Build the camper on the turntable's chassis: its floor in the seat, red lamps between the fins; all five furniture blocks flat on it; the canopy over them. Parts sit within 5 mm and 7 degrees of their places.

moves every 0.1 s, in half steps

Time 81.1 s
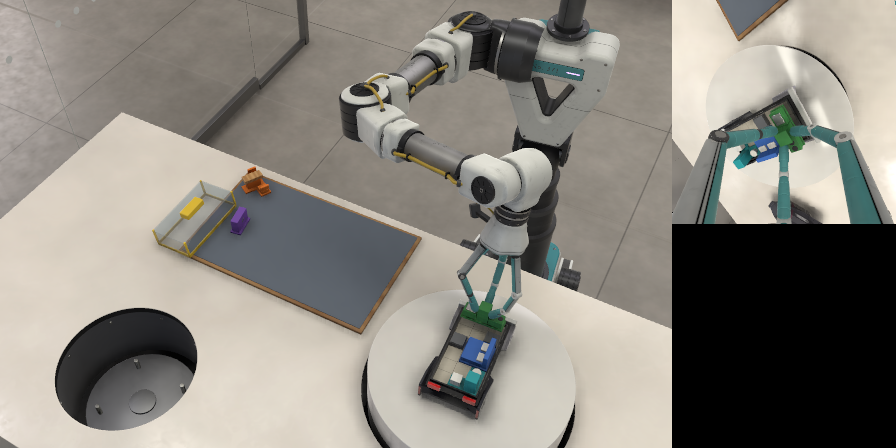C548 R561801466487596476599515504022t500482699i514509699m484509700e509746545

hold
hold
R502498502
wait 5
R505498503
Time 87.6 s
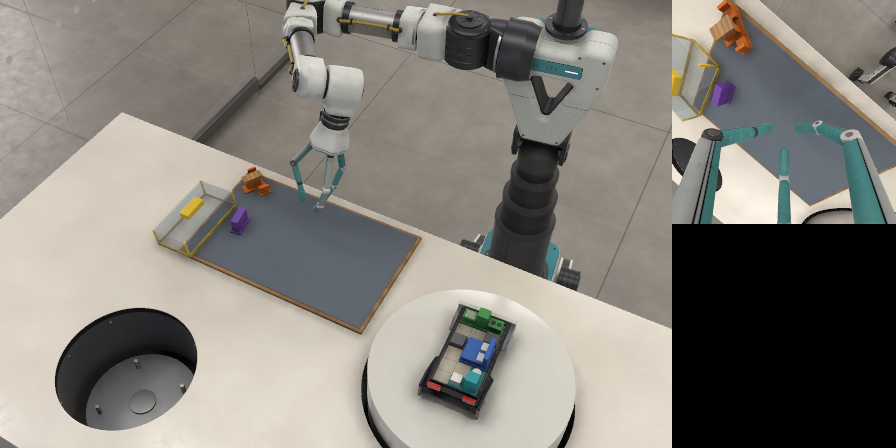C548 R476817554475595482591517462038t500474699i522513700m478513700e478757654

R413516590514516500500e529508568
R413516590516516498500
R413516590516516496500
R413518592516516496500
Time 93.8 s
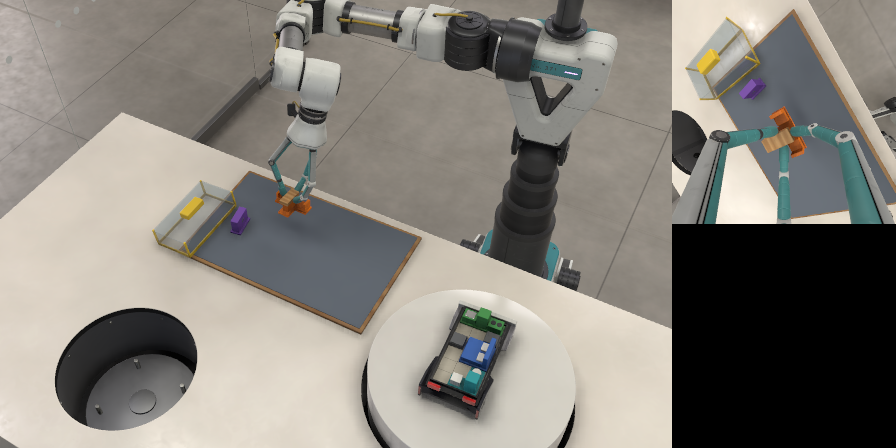C548 R466812554474595485597526495023t500483700i515509699m484509699e477758650

R575476399499456504500e475498415
R575476397499454504500e479492406
R575476395501454504500
R575476395501456504500
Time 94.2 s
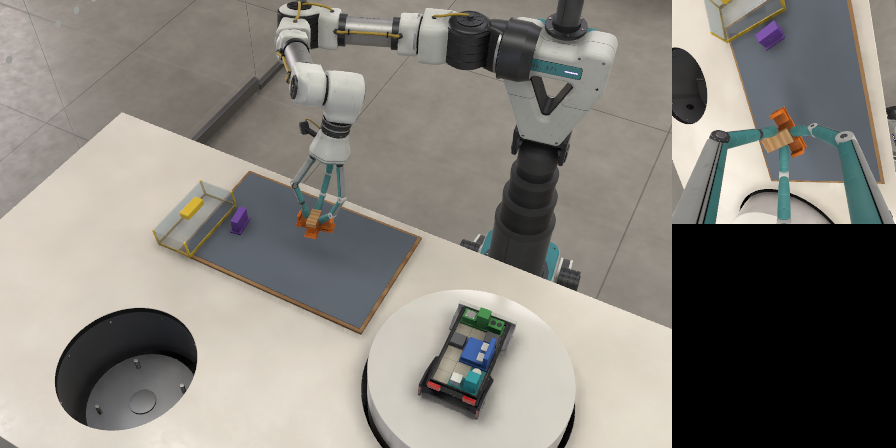C548 R481808532477594477592529525023t500483700i515509699m484509699e473757632

R575476395501456504500
R575476395501456506500
R575476397501456506500
R575476395501456506500
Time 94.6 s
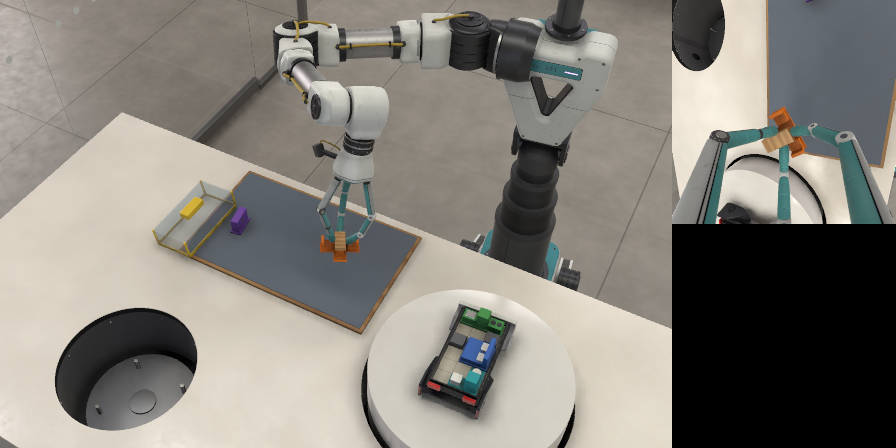C548 R495804513481594472581531550023t500483700i515509699m484509699e473756611

R575476395501456506500e516486396
R575476395501456508500
R575476395501456508500
R575476397503456506500
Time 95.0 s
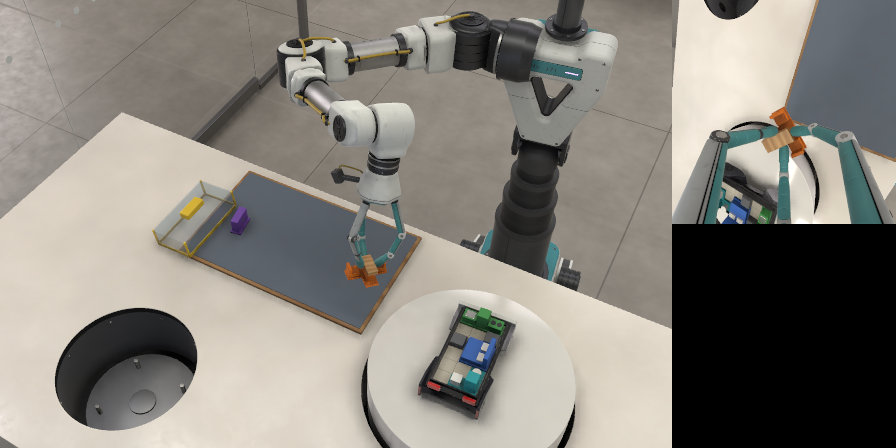C548 R508800493486594469563533571023t500483700i515509699m484509699e477753590

R573476396505456503500
R573476396507456503500
R573476396509456503500
R573476396508456501500
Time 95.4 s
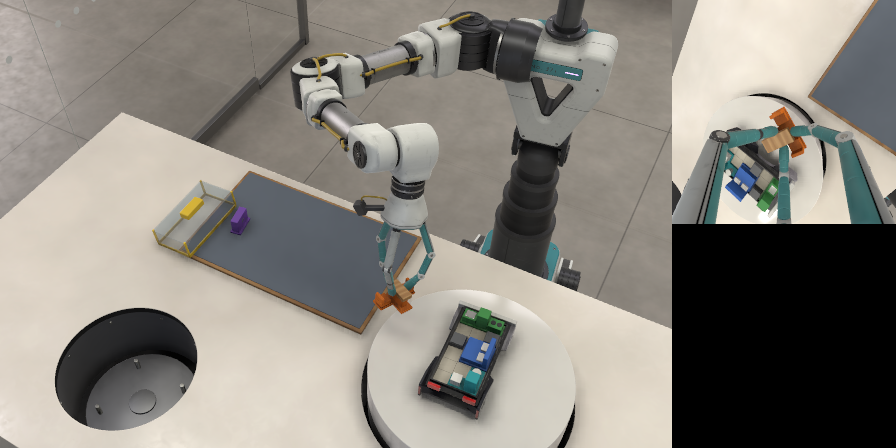C548 R522796474492595471540530587023t500483700i515509699m484509699e486750570

R571476398508456499500
R569476398508456497500
R568478400508458497500
R565484407506460497500m506497498
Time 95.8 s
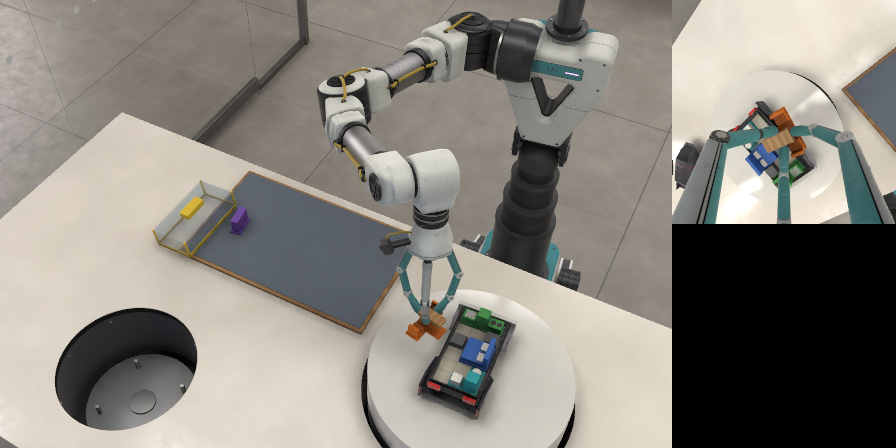C548 R534793456502597477515523596023t500483700i515509699m484509699e501747552

R553496425504468497500
R540508443502476498500
R523524468500484498500
R512538484i496498499m506495498
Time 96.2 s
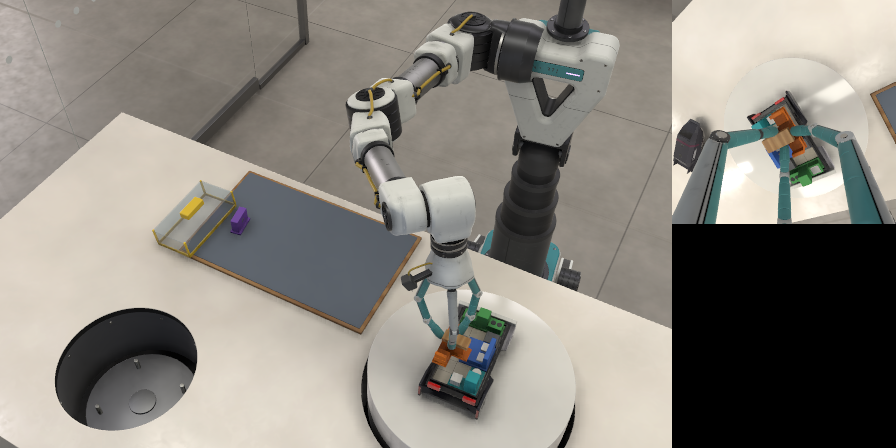C548 R543794444507598480499520598023t500483700i515509699m484510699e513747541

R506542497
R502538502
R502528502
R504518501
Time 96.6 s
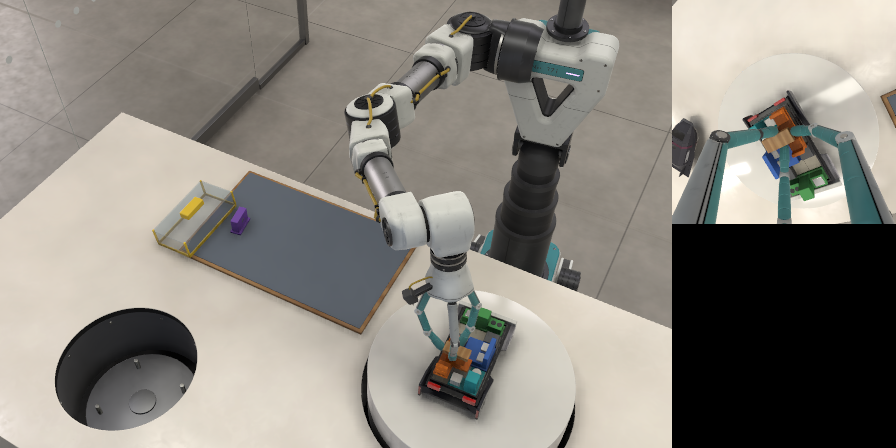C548 R543802443508598480498521598023t500483700i515509699m484510699e512751542

R504508501
hold
R502498502
hold
hold
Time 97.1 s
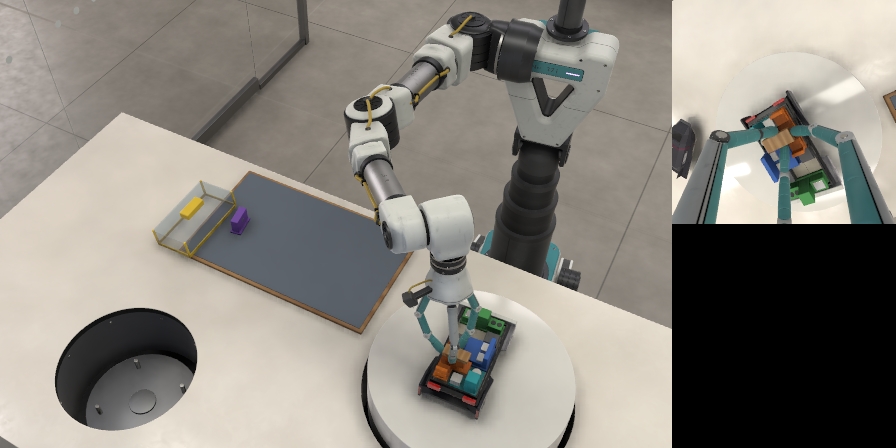C548 R543803443508598480498521598023t500483700i515509699m484510699e512752542

R502498502502498502500
R504502501
R504504501
R502508502
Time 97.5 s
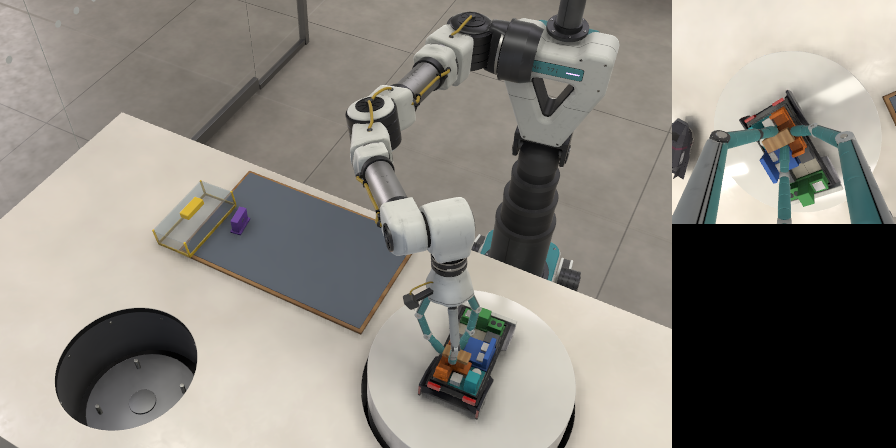C548 R543804443507598481497520598023t500483700i515509699m484510699e512752541

R502508502
R502510502
R504510501
R502510502
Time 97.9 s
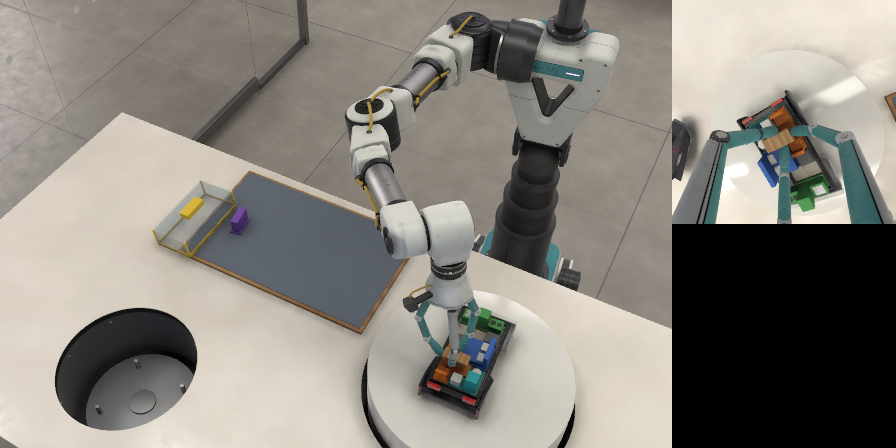C548 R543806443507598481497520598023t500483700i515509699m484510699e512753541

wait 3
Rt500503499i497499499m504496499
Rt500501500i499500500m501499500
Rt500499500i501500500m499500500
Rt500499500i501500500m499501500
Rt500498500i502501500m499501500
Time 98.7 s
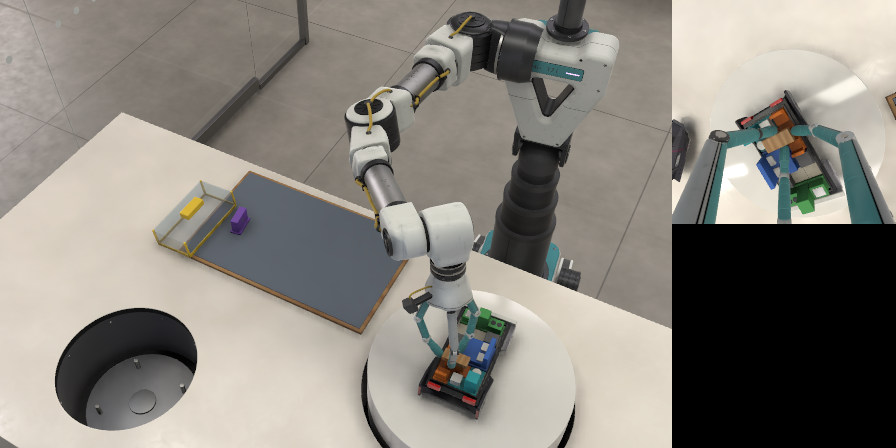C548 R543807443507598481497520598027t500481700i517510699m483511700e512753541

Rt500498500i502501500m498501500
Rt500496500i503502500m497502500
Ri502501500m498501500
Rm499500500
Ri501500500
hold
R504492501
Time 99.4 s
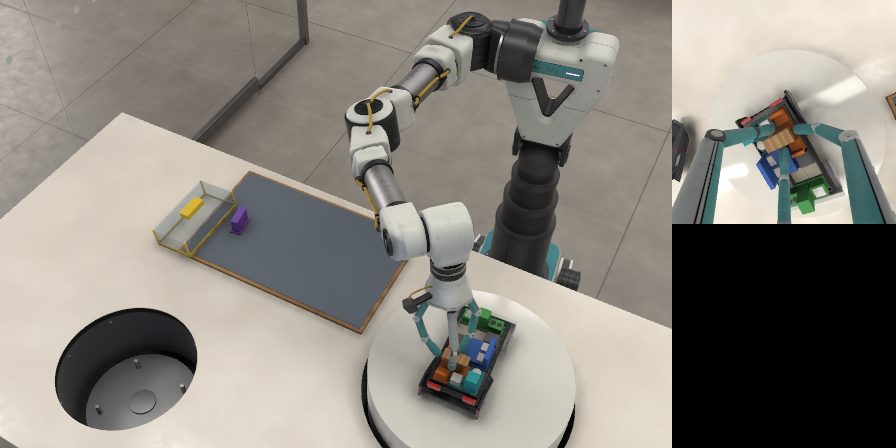C548 R543807443507598481497520598033t500477700i520512699m480512700e512753541

R503484504
R499474506
R494466513498498502500
R480468529495496505500
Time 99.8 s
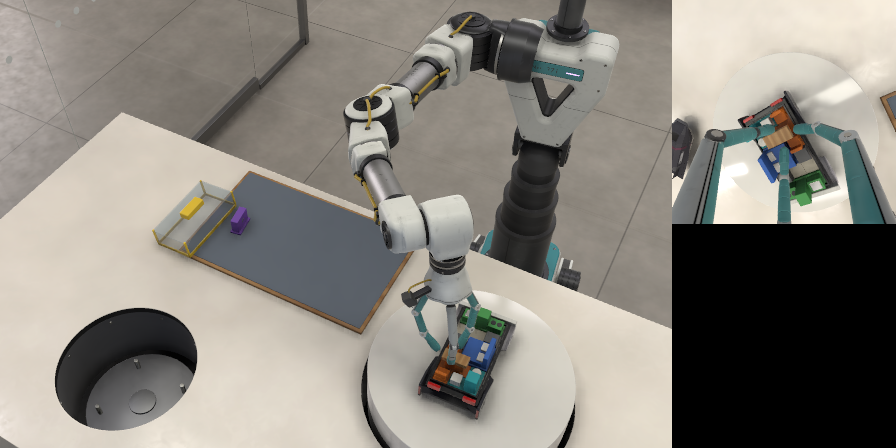C548 R542802445507598480496520598034t500477700i520512699m480512700e511752542

R465476548491494509500
R444492571488492514500
R431504588487490518500
R424514597489488520500
